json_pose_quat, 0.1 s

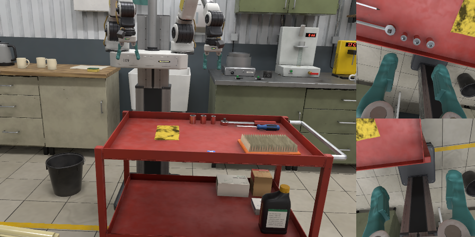R 408 -54 1128, 1 1 -100, 13 -99 -1, 72. L 427 311 1101, 1 0 -100, 0 -100 0, 44. Camera 1720 195 1252, -96 -2 -29, -3 100 3
{"right": {"position": [0.408, -0.054, 1.128], "rotation": [0.005, -0.998, -0.067, -0.005], "gripper": 0.072}, "left": {"position": [0.427, 0.311, 1.101], "rotation": [0.001, 1.000, 0.000, 0.007], "gripper": 0.044}}

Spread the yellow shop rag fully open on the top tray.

{"right": {"position": [0.422, -0.047, 1.106], "rotation": [0.013, -0.989, -0.149, -0.014]}, "left": {"position": [0.433, 0.287, 1.074], "rotation": [0.001, 1.000, 0.000, 0.018]}}
